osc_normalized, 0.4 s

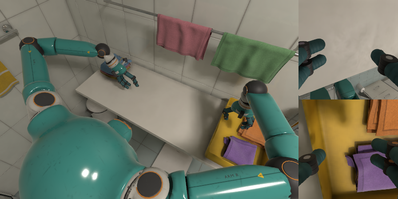R 540 -359 968, 8 -5 -100, 6 -100 5, 59, tips 0 -39 145, 12 38 146, -12 38 147. L 439 181 976, 15 -54 -83, 5 -83 55, 59, tips 0 39 145, 12 -38 147, -12 -37 147. Base. Camera -11 -280 1667, 48 37 -79, 58 -81 -2

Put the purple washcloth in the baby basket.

[-0.005, 0.017, 0.002, 0.000, 0.000, 0.000, 0.06, 0.000, 0.000, 0.000, 0.000, 0.000, 0.000, 0.000, 0.000, 0.000, 0.000, 0.000, 0.000, 0.000, 0.000, 0.000, 0.05, 0.000, 0.000, 0.000, 0.000, 0.000, 0.000, 0.000, 0.000, 0.000, 0.000, 0.000, 0.000]
